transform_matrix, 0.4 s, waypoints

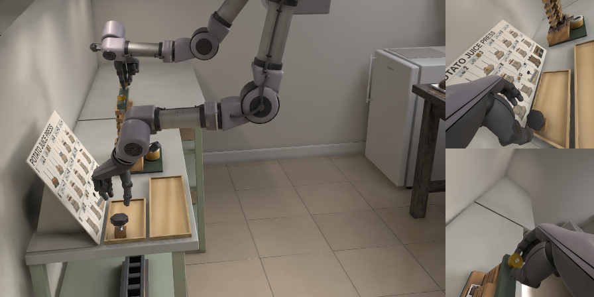R 545 -403 284, 0 0 -100, -17 -99 0, 20, tips 13 28 124, 22 66 125, 5 61 123, -12 43 56, -28 40 50. L 480 212 126, 0 0 -100, -79 61 0, 54, tips 15 -12 124, 24 -81 125, 5 -81 125, -11 -40 66, -27 -38 59. Base. Camera 205 1438 757, -1 -93 -37, -100 2 -2
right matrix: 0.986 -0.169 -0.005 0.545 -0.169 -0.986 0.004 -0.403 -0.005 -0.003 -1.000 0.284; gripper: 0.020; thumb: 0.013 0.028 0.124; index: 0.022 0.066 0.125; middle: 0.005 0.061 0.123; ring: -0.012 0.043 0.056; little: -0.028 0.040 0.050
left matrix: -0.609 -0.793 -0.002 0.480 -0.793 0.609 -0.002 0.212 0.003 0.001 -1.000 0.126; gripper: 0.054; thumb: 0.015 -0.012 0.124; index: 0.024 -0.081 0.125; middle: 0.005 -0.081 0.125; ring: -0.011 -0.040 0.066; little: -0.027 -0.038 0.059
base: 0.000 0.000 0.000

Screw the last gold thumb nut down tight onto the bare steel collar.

right matrix: 0.899 -0.437 0.004 0.549 -0.437 -0.899 0.000 -0.403 0.003 -0.002 -1.000 0.286; gripper: 0.001; thumb: 0.026 0.049 0.118; index: 0.020 0.053 0.121; middle: 0.005 0.057 0.121
left matrix: -0.609 -0.793 -0.001 0.482 -0.793 0.609 -0.003 0.212 0.003 -0.001 -1.000 0.127; middle: 0.005 -0.080 0.125; ring: -0.012 -0.041 0.065
